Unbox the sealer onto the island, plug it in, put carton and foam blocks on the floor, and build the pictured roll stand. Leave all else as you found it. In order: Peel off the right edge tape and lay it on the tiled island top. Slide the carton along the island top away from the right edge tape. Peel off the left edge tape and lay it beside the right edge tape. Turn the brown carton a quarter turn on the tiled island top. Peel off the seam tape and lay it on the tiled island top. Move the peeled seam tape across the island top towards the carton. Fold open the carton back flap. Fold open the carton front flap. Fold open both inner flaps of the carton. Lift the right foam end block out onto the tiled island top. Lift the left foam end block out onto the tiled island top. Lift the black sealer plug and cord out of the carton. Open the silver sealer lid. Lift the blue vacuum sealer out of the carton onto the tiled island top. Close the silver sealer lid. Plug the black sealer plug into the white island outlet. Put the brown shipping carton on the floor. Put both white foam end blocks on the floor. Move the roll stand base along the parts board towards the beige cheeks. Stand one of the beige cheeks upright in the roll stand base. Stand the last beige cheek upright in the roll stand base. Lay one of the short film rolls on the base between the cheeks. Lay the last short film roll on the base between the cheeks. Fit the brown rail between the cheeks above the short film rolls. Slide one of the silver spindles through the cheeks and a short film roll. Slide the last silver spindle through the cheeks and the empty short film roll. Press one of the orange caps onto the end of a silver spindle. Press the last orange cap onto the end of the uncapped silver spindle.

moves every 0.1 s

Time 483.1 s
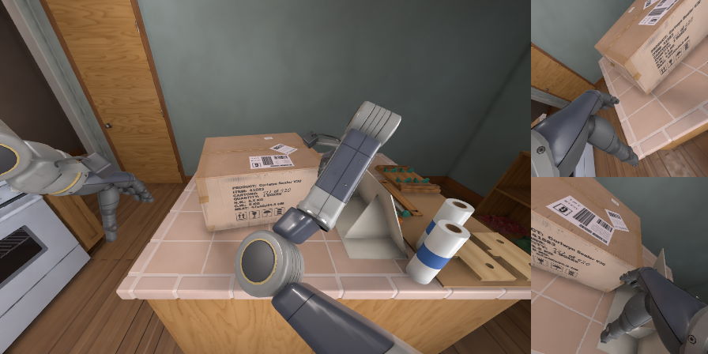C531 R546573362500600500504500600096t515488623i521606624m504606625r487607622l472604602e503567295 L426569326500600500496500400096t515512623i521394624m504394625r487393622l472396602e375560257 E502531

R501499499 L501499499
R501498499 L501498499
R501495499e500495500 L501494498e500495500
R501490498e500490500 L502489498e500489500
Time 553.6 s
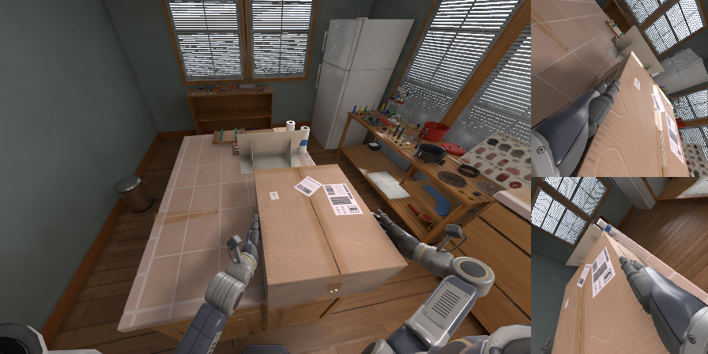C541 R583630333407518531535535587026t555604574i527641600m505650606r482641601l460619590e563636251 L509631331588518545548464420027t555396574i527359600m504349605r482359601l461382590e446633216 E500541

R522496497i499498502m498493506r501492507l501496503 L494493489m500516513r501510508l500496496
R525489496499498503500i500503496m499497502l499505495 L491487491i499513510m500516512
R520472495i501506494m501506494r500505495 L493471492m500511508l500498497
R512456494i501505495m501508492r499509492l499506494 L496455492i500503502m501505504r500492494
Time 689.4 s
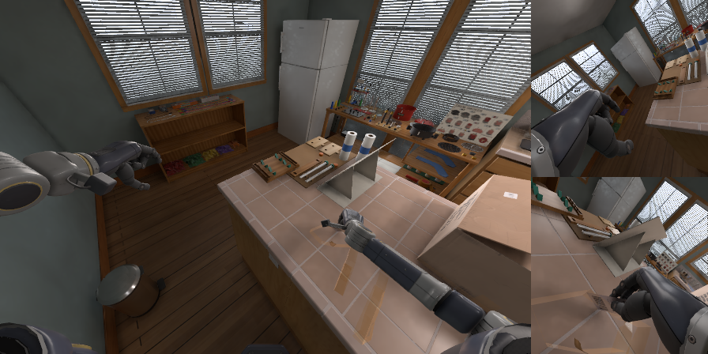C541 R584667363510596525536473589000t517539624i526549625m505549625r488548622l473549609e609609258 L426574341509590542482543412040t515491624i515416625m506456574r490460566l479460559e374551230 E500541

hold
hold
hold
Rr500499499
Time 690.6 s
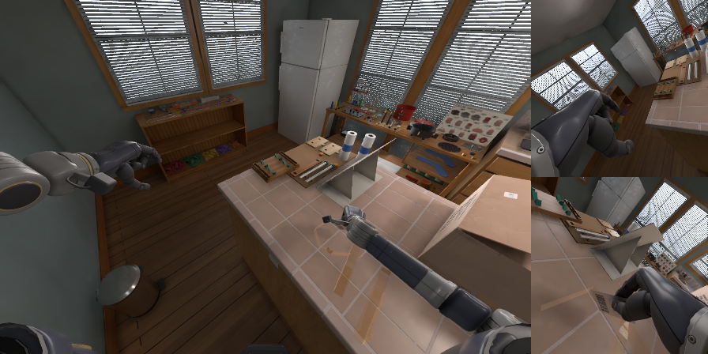C541 R584660363510596525536473589000t516540623i519551625m505548624r488545621l473549609e610607259 L426574341509590542482543412040t515491624i515416625m506456574r490460566l479460559e374551230 E500541

R505474500500501500500e509486504
R511476501500502500500e509486503
R520484504500503500500e507488502
R529491507499505501500e506490502
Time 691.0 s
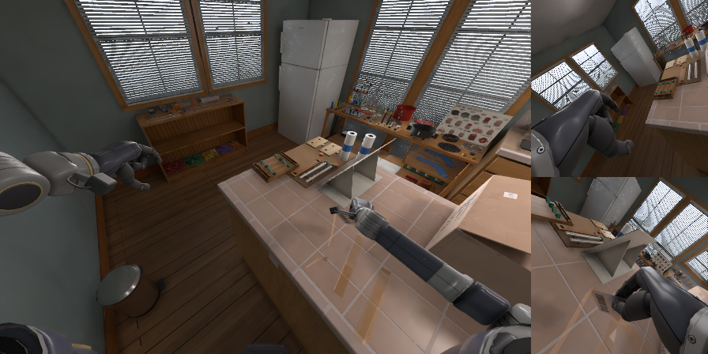C541 R589652364511596525539473588000t516540623i519551625m505548624r488546621l473549609e614601260 L426574341509590542482543412040t515491624i515416625m506456574r490460566l479460559e374551230 E500541

R534496508499505501500e505491502
R534499508499505500500e504492503
R534500507499506500500e503493504
R534499507500506500500e503493504
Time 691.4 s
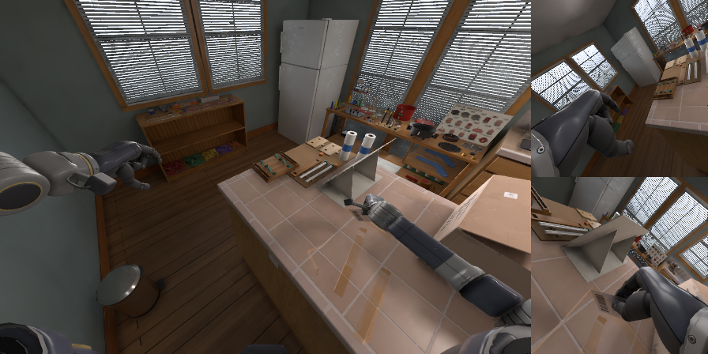C541 R606651368512597522547475585000t516540623i519551625m505548624r488546621l473549609e616598261 L426574341509590542482543412040t515491624i515416625m506456574r490460566l479460559e374551230 E500541

R534499507500506501500e502493505
R534499508499506501500e501493507
R533500508499505500500e501493509
R533500507500505500500e501493509
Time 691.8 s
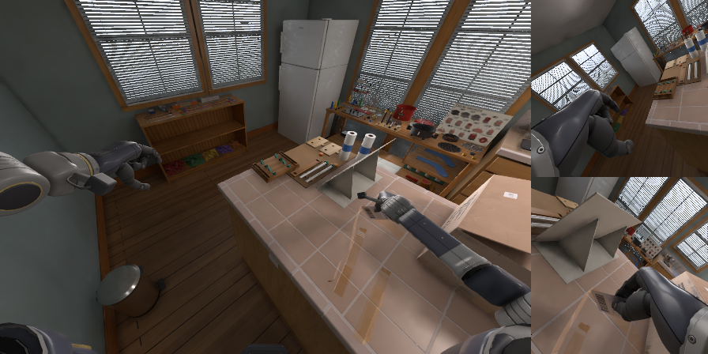C541 R622651372513597520554477581000t516540623i519551625m505548624r488546621l473549609e617594264 L426574341509590542482543412040t515491624i515416625m506456574r490460566l479460559e374551230 E500541

R534499508500506500500t501525488i501483492m500495497e500493510
R533499508499506500500e498493512
R533499507499505500500e498493513
R534500507500505501500e498492514
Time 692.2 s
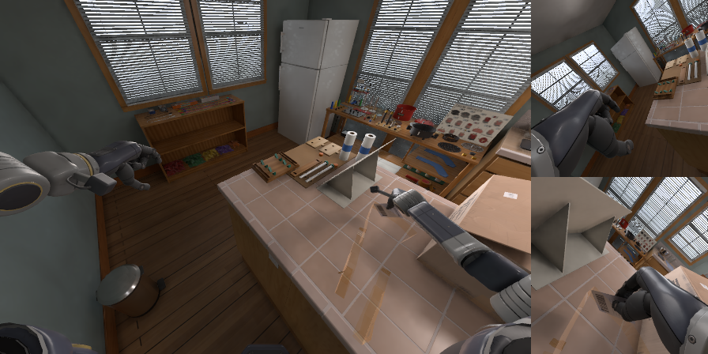C541 R637651376514598517561478576000t515541623i518551625m505549624r488546621l473549609e617591268 L426574341509590542482543412040t515491624i515416625m506456574r490460566l479460559e374551230 E500541

R534501507500506501500
R532501507499506500500
R525507505499504500500
R517512504500503500500
